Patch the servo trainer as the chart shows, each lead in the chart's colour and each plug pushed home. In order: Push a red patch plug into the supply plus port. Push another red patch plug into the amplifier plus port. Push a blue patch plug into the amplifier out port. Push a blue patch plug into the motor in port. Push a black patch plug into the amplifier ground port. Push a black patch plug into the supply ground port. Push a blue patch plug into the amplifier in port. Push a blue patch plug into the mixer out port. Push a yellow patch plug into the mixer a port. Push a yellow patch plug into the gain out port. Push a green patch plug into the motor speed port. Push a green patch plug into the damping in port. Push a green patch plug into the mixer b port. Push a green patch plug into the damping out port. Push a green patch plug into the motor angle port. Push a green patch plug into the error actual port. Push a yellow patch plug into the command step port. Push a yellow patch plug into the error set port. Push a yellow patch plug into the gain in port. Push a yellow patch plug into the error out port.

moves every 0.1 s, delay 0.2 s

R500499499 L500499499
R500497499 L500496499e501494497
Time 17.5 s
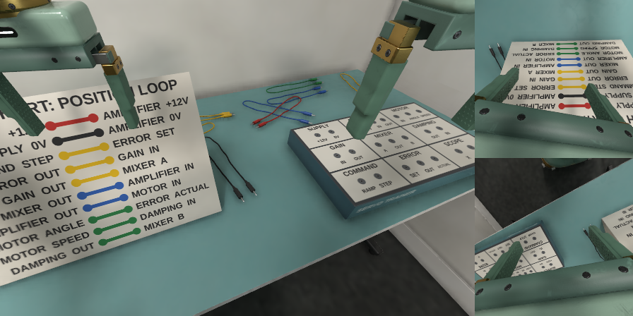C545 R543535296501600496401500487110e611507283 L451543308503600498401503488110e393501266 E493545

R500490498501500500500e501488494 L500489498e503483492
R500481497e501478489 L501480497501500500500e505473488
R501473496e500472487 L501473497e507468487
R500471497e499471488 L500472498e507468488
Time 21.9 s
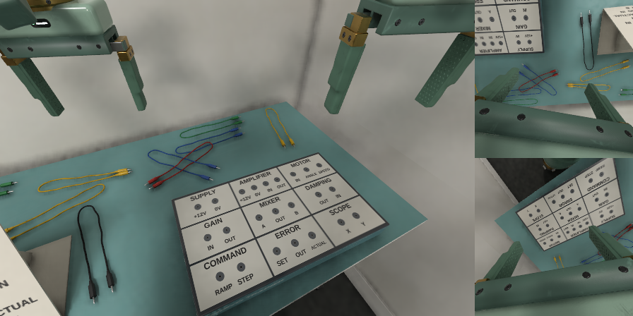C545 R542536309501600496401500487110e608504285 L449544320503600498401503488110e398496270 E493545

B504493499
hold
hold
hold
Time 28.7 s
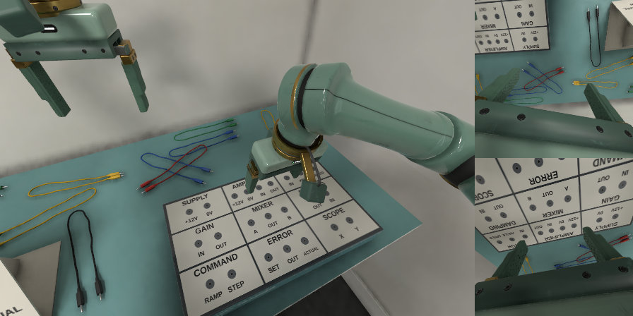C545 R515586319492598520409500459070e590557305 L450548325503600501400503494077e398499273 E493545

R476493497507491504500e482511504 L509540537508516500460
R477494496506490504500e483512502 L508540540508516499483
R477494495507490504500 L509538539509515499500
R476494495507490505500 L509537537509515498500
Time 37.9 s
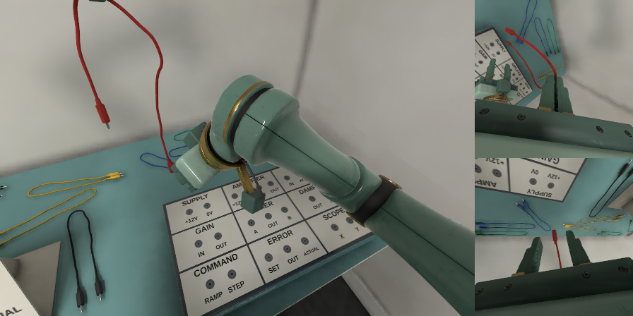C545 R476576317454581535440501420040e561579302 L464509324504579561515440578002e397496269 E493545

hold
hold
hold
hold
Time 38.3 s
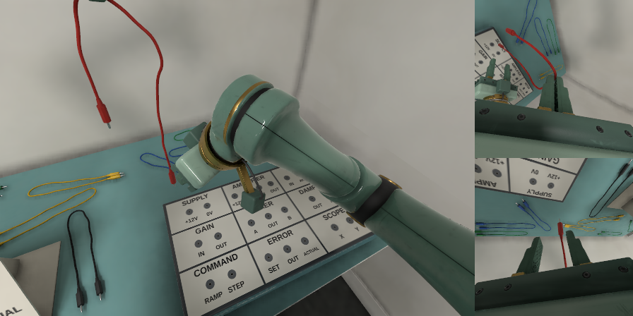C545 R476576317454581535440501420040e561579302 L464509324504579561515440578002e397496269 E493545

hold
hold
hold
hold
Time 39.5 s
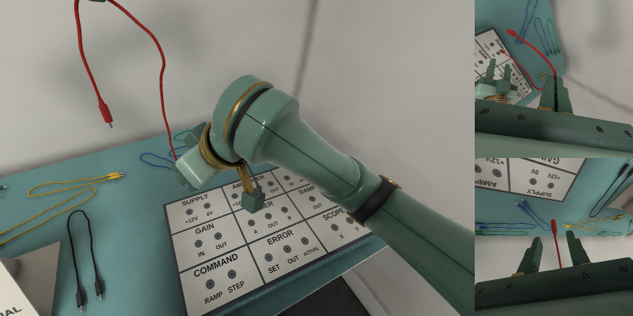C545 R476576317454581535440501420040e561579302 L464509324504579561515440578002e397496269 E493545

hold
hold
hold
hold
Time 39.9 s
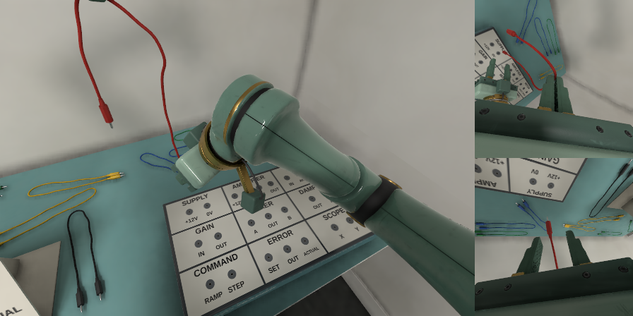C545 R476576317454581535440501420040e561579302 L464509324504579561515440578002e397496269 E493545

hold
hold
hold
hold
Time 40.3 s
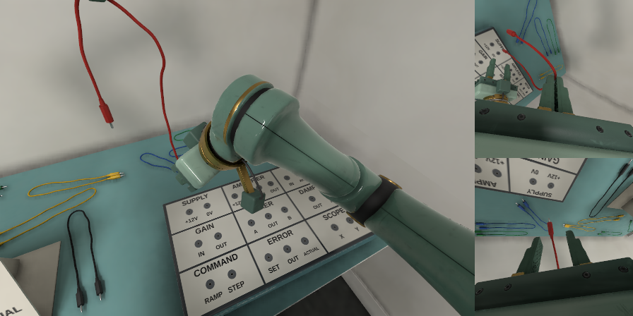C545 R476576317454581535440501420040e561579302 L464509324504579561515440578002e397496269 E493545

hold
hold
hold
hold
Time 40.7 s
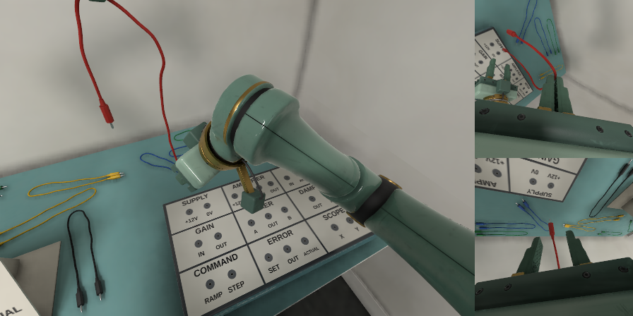C545 R476576317454581535440501420040e561579302 L464509324504579561515440578002e397496269 E493545

hold
hold
hold
hold
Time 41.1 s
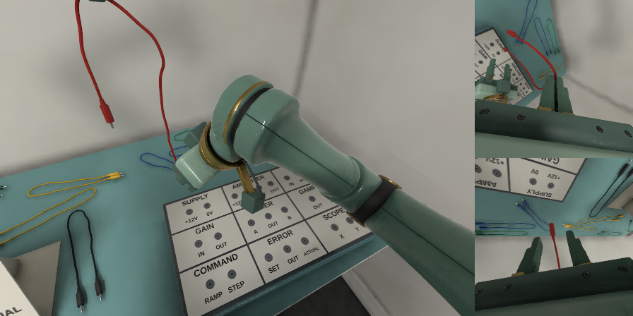C545 R476576317454581535440501420040e561579302 L464509324504579561515440578002e397496269 E493545

hold
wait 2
R499501501
R493510506500500499500
R486520513499500498500e485515490
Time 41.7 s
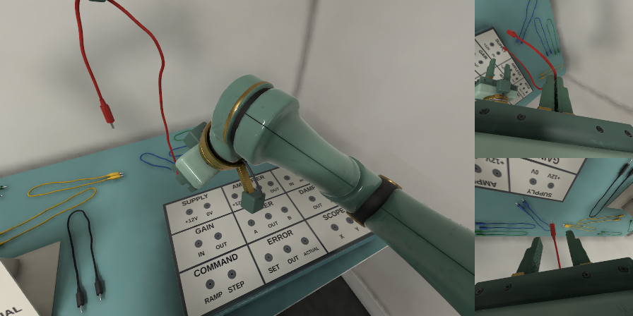C545 R476576317454581535440501420040e560580302 L464509324504579561515440578002e397496269 E493545

R482524517499501497500e481516489
R481522517499501498500
R484516514500500499500
R489510510
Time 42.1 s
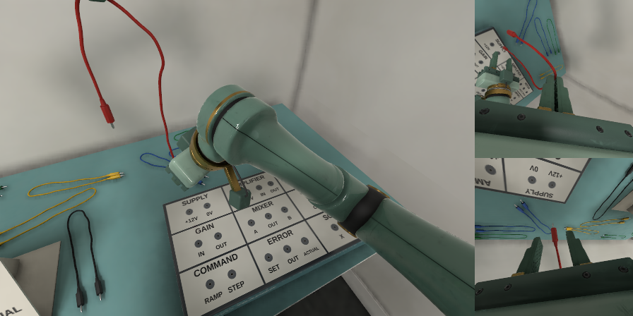C545 R470584323457583534440501420040e554585298 L464509324504580561515440578002e398496269 E493545

R494504505
hold
hold
hold
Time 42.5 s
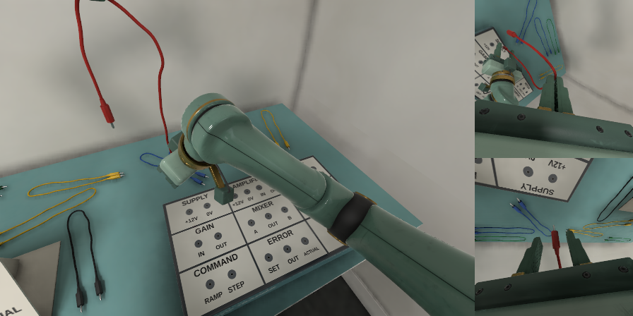C545 R466588326457584534440502420040e552586297 L464509324504579561515440578002e397496269 E493545

R500499499500500500460
hold
hold
hold
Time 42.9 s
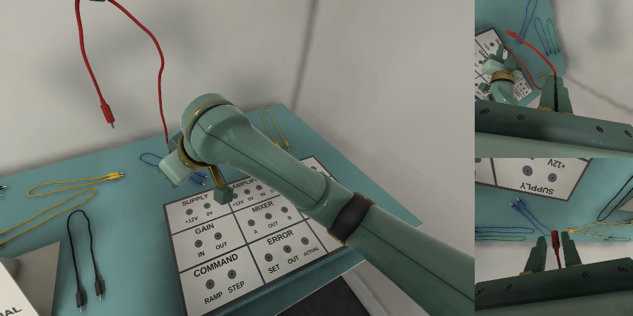C545 R466588326457584534440502420010e552586297 L464509324504579561515440578002e397496269 E493545

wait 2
R501501498 L501505499500505501500
R501503496 L502510499499510502500
R501505495500500501500 L503516500498515502500
R501505493 L505520500498518502500
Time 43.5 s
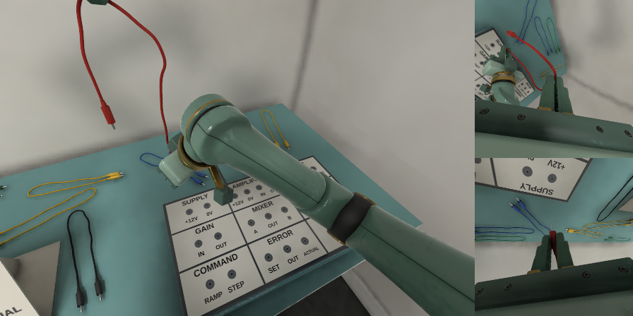C545 R466589326457584534440502420010e552586297 L464511324507580560521440577002e396499270 E493545

R502506493501500501500 L504521501498520502500
R503507493 L504521501498520503500
R503507494501500501500 L503521500499520503500
R502506494 L503520499499520503500
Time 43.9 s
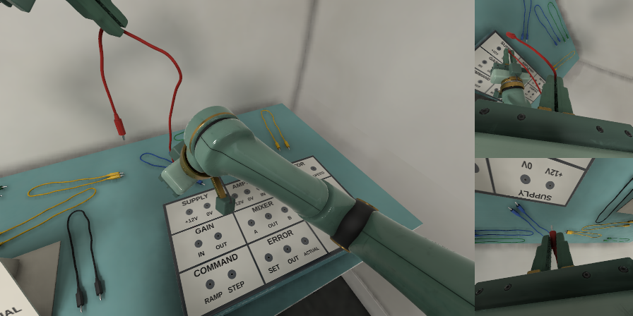C545 R467591323456583535440502420010e554589295 L466520324519582554544444570002e392509274 E493545

R501506493500500501500 L503519500499520503500
R501506493501500501500 L503518501499519503500
R502507494501500501500 L502518501499519503500
R501507495 L501519501500519504500
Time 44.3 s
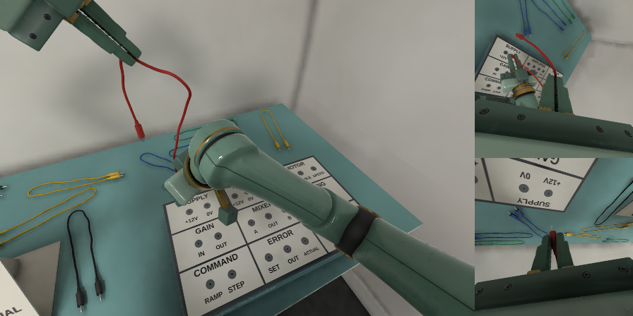C545 R468595320454581536440502420010e555592293 L467529325531584544567447553002e390520277 E493545

R501508496500500501500 L501519501500520504500
R501508498 L501518502500520504500
R501509499 L501518503500519503500
R501509499 L500518504501519503500
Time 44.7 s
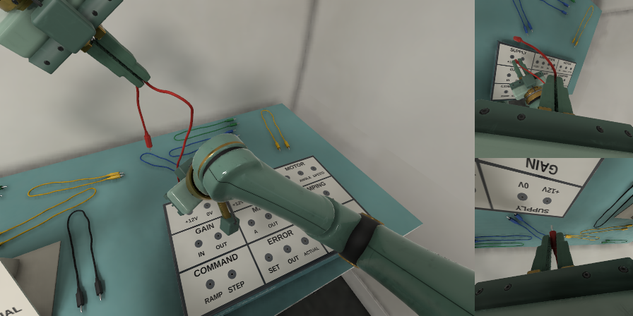C545 R468598319453581536440501420010e557594291 L468536325537586535580451534002e390528279 E493545

R500510499 L500518503501520503500
R499509499 L501518503501520504500
R499509500 L501518503502519504500
R500509500 L500516503502519503500
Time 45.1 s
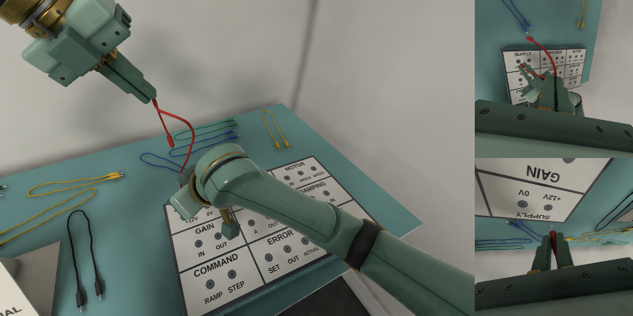C545 R468602319454581536440501420010e558596289 L468544327542588524589455509002e392536281 E493545

R501508499 L499513502502518503500
R501507499 L500510501502516502500
R501505500 L500507501502512502500
R500504500 L499505501501509501500
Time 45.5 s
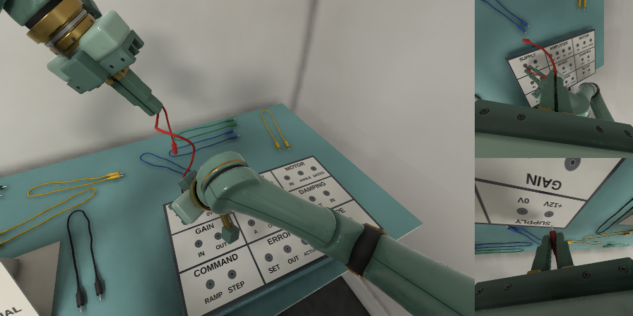C545 R468605319454581536440501420010e560598287 L467550328544589516590459484002e394541283 E493545

L500502500500505501500
hold
hold
hold
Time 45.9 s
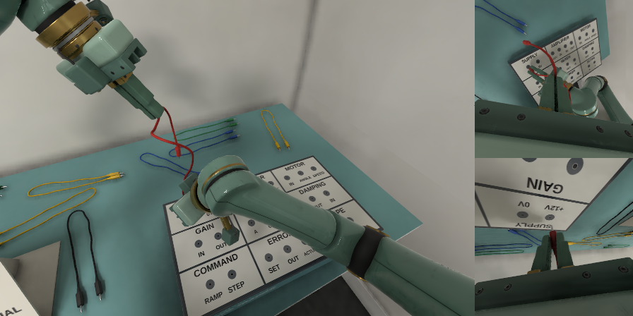C545 R468607319454581536440501420010e560598287 L467552328543589513589460476002e395542284 E493545

hold
hold
hold
hold
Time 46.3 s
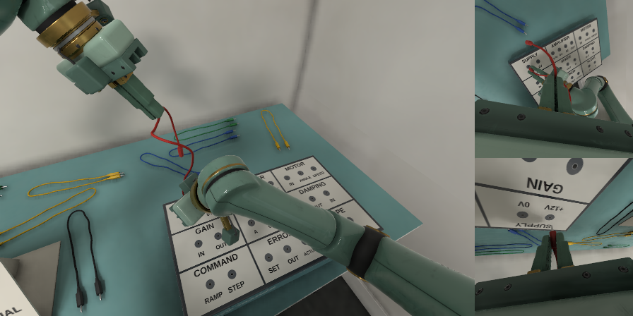C545 R468607319454581536440501420010e560598287 L467552328543589513589460476002e395542284 E493545

hold
hold
hold
hold
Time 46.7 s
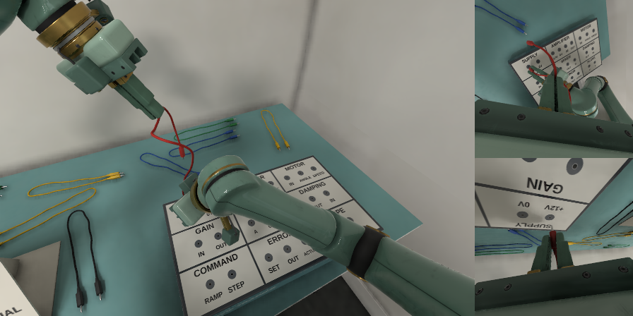C545 R468607319454581536440501420010e560598287 L467552328543589513589460476002e395542284 E493545

hold
hold
hold
R501504500501500501500
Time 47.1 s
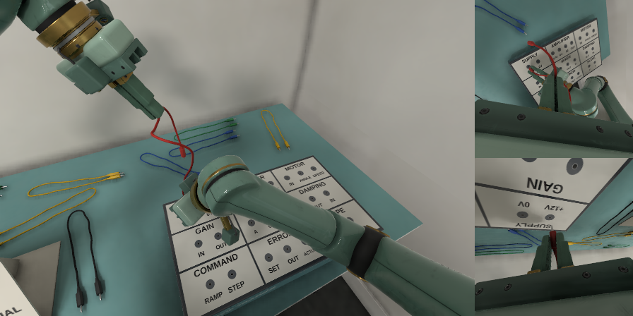C545 R468607319454581536440501420010e560598287 L467552328543589513589460476002e395542284 E493545

R502509500
R502511500501500501500
R500510500
R499510499
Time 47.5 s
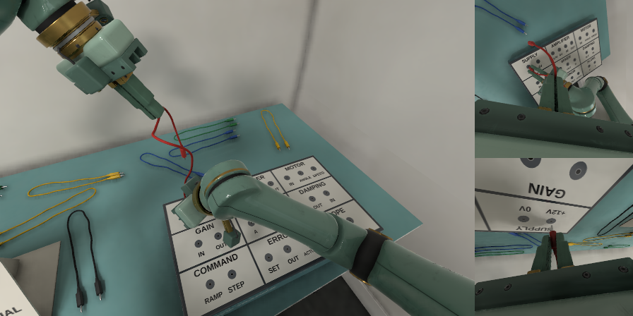C545 R468610319453580537440501420010e562600285 L467552328543589513589460476002e395542284 E493545

R499510498
R500511499 L500500500
R500510498
hold
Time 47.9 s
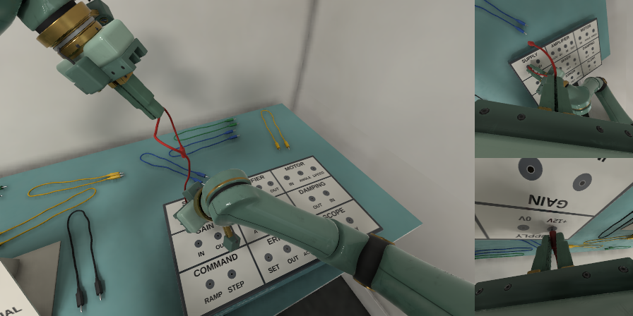C545 R468613319452579538440502420010e563601284 L467552328543589513589460476002e395542284 E493545

hold
hold
R500505498
R500504498499500499515
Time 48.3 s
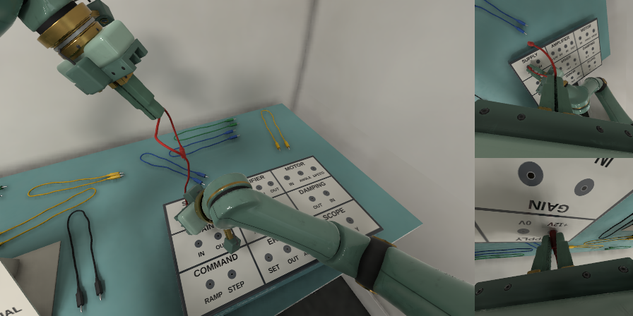C545 R468614319452579538440502420010e563601283 L467552328543589513589460476002e395542284 E493545

R500504498499500499511
R500502499
hold
hold
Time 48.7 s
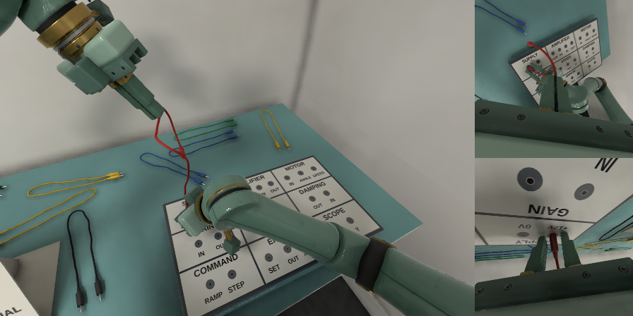C545 R468615319453580537440502420021e563601283 L467552328543589513589460476002e395542284 E493545

hold
hold
hold
R507490494
R514479489
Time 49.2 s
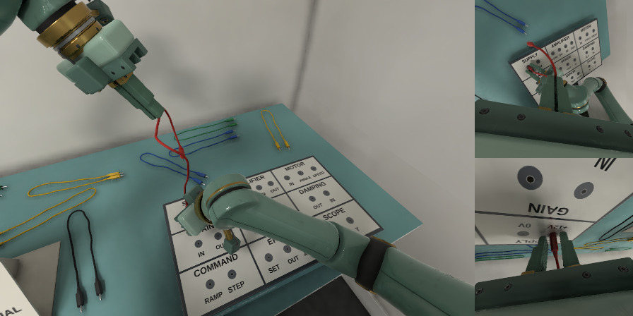C545 R468615319453580537440501420021e563601283 L467552328543589513589460476002e395542284 E493545

R518466487500499500500
R518456490500498500500
R513452502499496500500
R508453517499494499500
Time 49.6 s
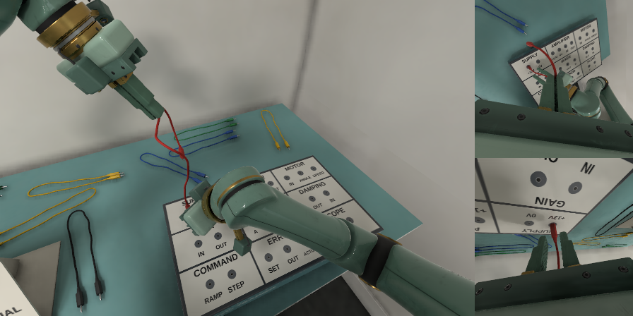C545 R475602314452580537441501419021e565599286 L467552328543589513589460476002e395542284 E493545

R506455528499493499500
R507459532499493499500e499469526
R505463532500493499500e497472521
R500469529500494499500e493475517
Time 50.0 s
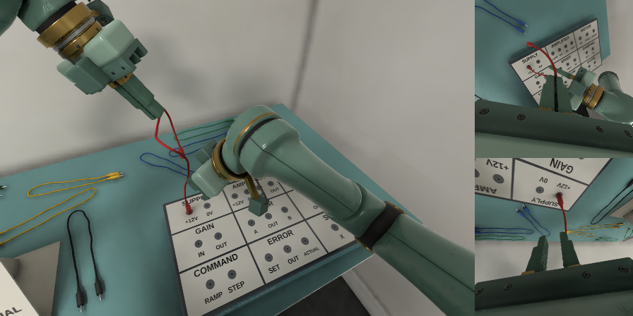C545 R478584324450581531449501414021e565586298 L467552328543589513589460476002e395542284 E493545

R494479523500496500500
R490489517500497500500
R492496508
hold
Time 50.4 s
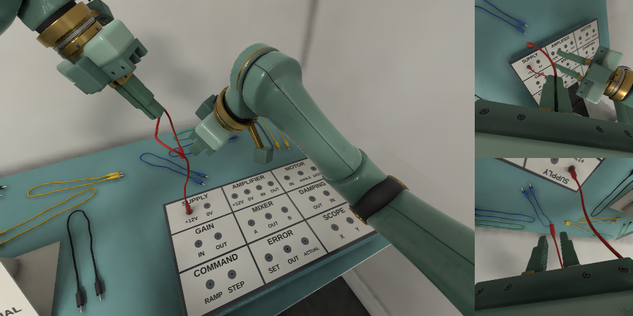C545 R476575334448581527455501411021e561578303 L467552328543589513589460476002e395542284 E493545

hold
hold
R493513506501500501519
R485525512501500502500
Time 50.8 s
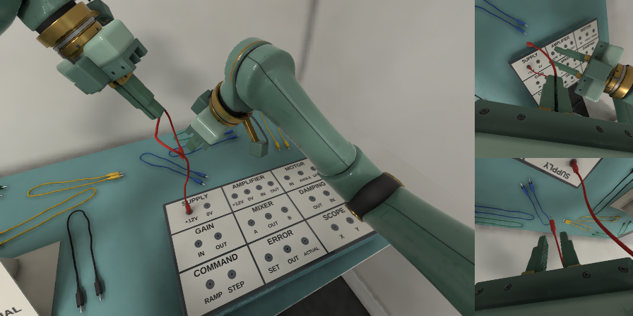C545 R475574335448581527455501411021e560578303 L467552328543589513589460476002e395542284 E493545

R479531514502501503500
R477527512502501503500
R480519509 L500499499
R485510507501500501500
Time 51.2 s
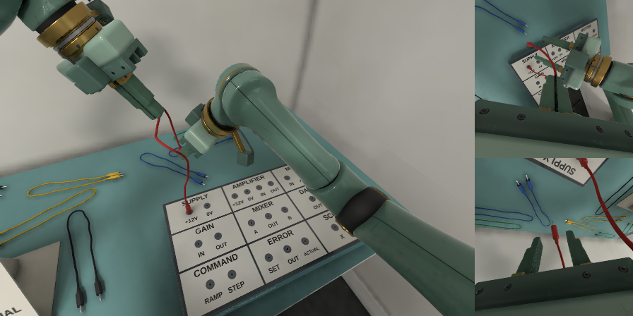C545 R467586340446579528455501411040e555585298 L467552328543589513589460476002e395542284 E493545

R492504504
hold
hold
hold
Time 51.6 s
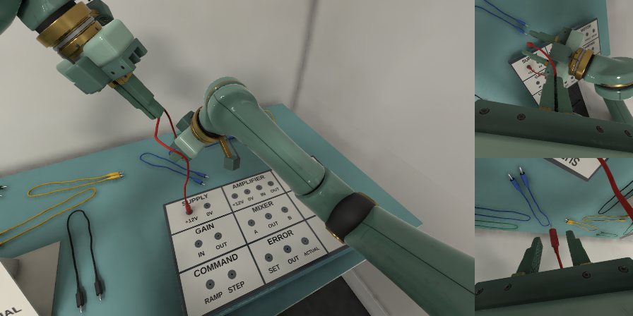C545 R464588342445578529455501411040e552586298 L467552328543589513589460476002e395542284 E493545

R500499500500500500460
hold
R500499499
hold
hold
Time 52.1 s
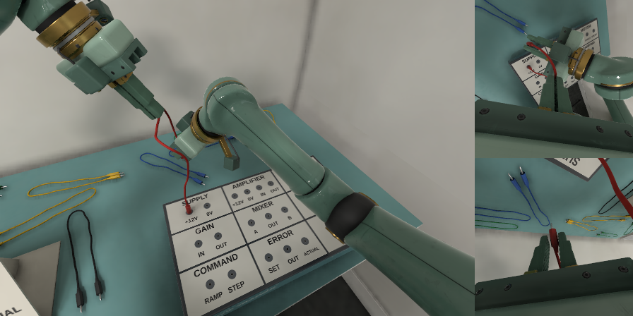C545 R464588342445578529455501411011e552586298 L467552328543589513589460476002e395542284 E493545

hold
R509500496e505505497 L501513502499500503500
R520501492500500499500 L502529505497499507500
R534503489 L504543508495498510500
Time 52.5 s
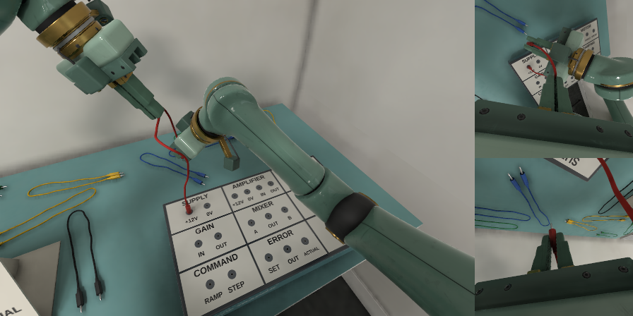C545 R465588342445578529455501411010e553586297 L467554329542590512589461477002e395543284 E493545

R543503488499500498500 L506549508494497513500
R547504485498500498500 L509553507493498515500
R546506483498500497500 L511553506493498515500
R542512483e537509485 L511553505493499514500
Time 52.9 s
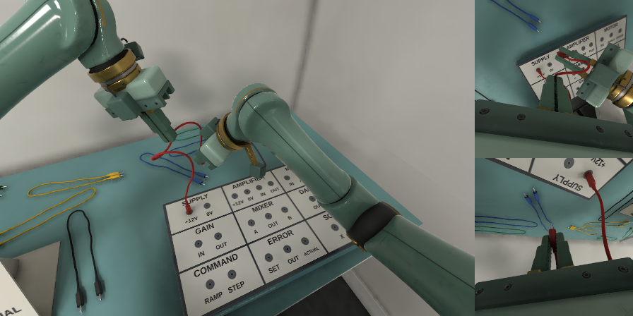C545 R481590336447580529454502411010e567590295 L470574332525597505595476482002e402547288 E493545

R535518486498499498500e530512481 L508552504494499514500
R521524491 L501550505494499512500
R508526496499500499500 L494544506495500510500
R500524499 L492533504497500507500
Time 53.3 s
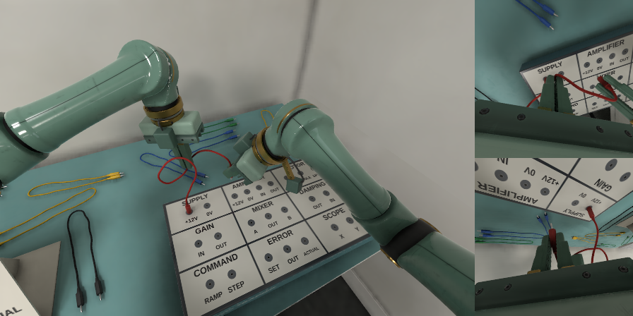C545 R495598331449582527455501411010e579595287 L472598335504600494599495485002e413554293 E493545

R499519499 L494524501498500505500
R500511499 L497512500499500503500
hold
hold
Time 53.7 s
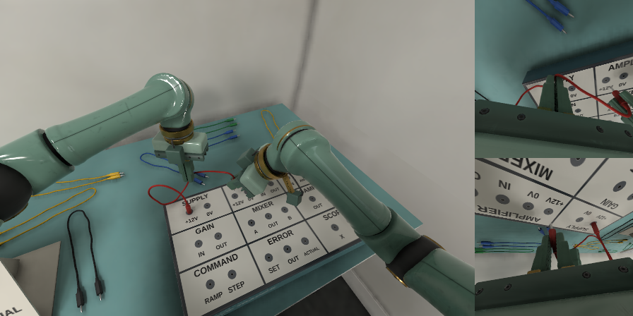C545 R495605331449582527455501411010e579599283 L470607336498600491599501485002e417558293 E493545

hold
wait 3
R500506499501500500500
R500512499501500501500
R501515500
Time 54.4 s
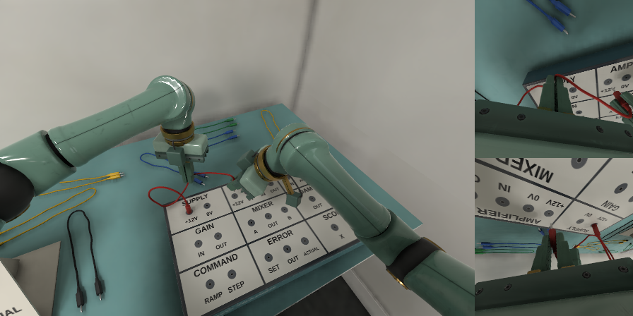C545 R495605331449582527455501411010e580599282 L470607336498600491599501485002e417558293 E493545

R502514500
R501512500e499507490
R500511499e498507491
R500511499
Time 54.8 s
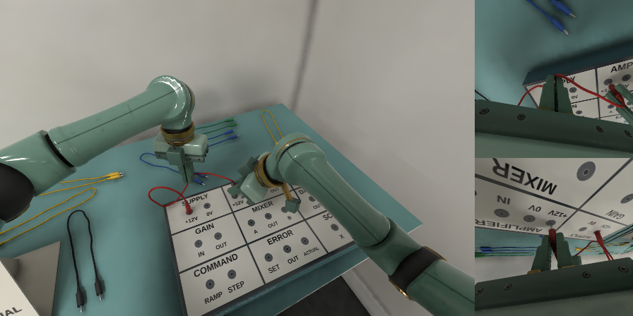C545 R495611331448581527455501411010e580602278 L470607336498600491599501485002e417558293 E493545

R499512499
L500500500
hold
hold
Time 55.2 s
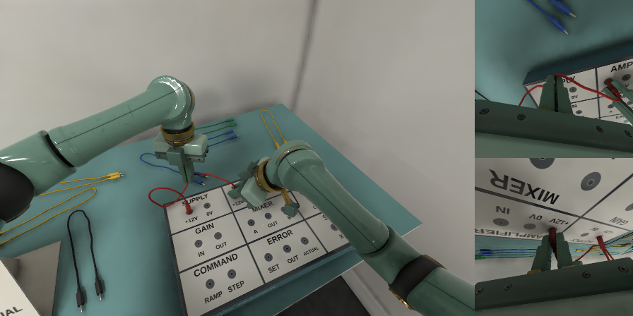C545 R495614331448580528455502411010e579604277 L470607336498600491599501485002e417558293 E493545

R500506499499500499515 L500500500500500500520
R500505499499500499511
hold
hold
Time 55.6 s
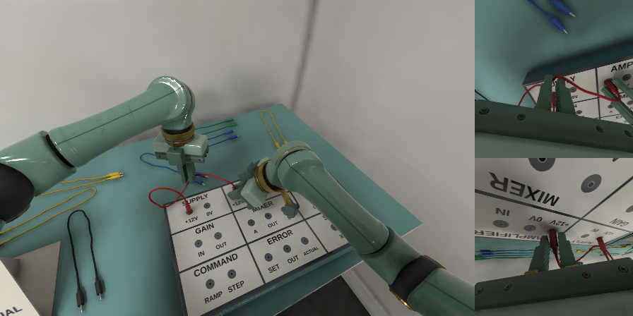C545 R495615331448581528455501411024e580604276 L470607335498600491599501485022e417558293 E493545

hold
hold
R500499500
hold
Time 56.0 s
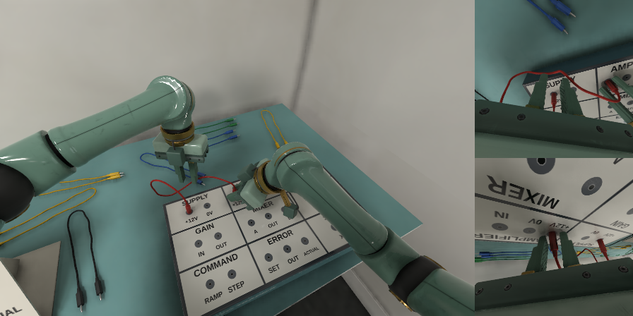C545 R495615331448581527455501411021e580604276 L470607336498600491599501485022e417558293 E493545

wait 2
R504494498 L500486501
R508487496 L500472503
R513479493 L500458504500496500500
R516475491 L500452504500491500500
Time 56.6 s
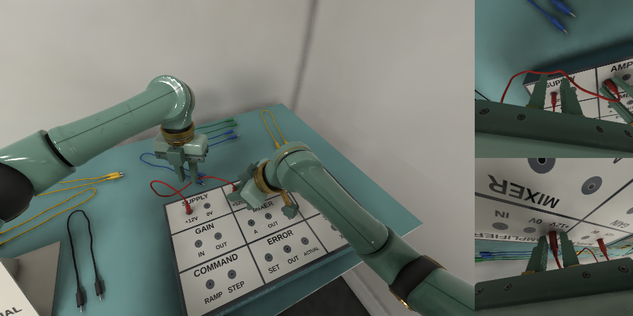C545 R496614330449581528455501411021e581603277 L470603336498600491599501485022e417554294 E493545

R515472492 L498455506501487500500
R512471493 L496465507502483501500
R509470494e508485514 L493475508501481501500
R507469496 L490480509501480500500
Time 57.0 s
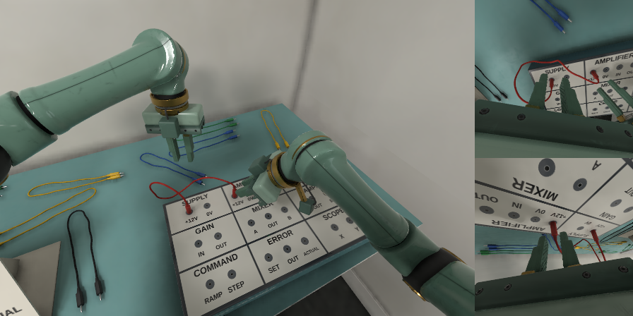C545 R502603327448581528454502411021e587598281 L470585338499600492600501499022e416541295 E493545

R505469497 L487483510501480500500
R503469497 L485484510502481501500
R503469497 L485487510502481501500
R504468497 L486491510501481501500
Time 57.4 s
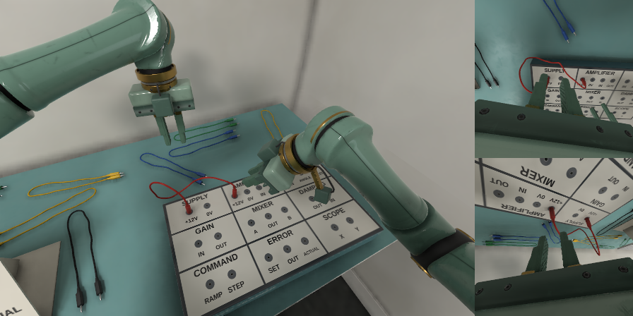C545 R505589325449581528454502411021e590589288 L465576343500600494595502531022e415535294 E493545

R506468498e505476516 L486497510501481501500
R508469499500499500500e506477514 L485502511501480501500
R512471499e510477510 L484508511501480501500
R516473498e515478505 L485514510501481501500
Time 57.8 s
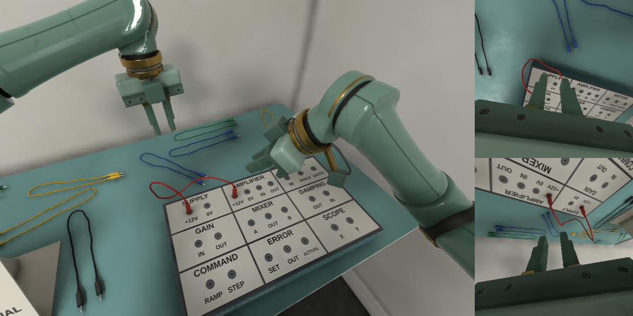C545 R508576325449581528455502411021e593579294 L459575348500600495582502557022e413532293 E493545

R523480498e520483497 L486521509502481502500
R529488499e524490490 L486528509502481502500
R531492499e525493486 L485533509501481501500
R531493498e525494485 L485536508501481501500
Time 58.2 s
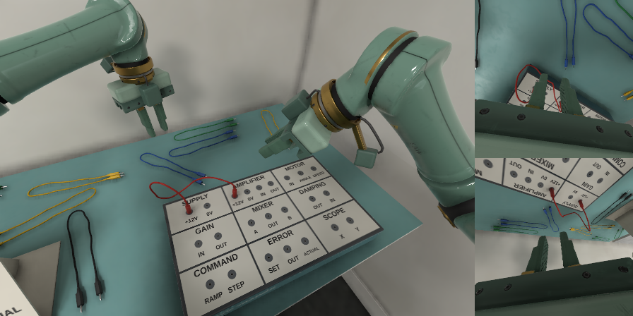C545 R515568324448581528455502411021e601572294 L453582352500600497566503575022e411536293 E493545

R531493497e524493484 L485538507501480501500
R530493496499499499500e523493484 L486540506501481502500
R528494497 L488538506501482502500
R524495498 L490535505501484501500
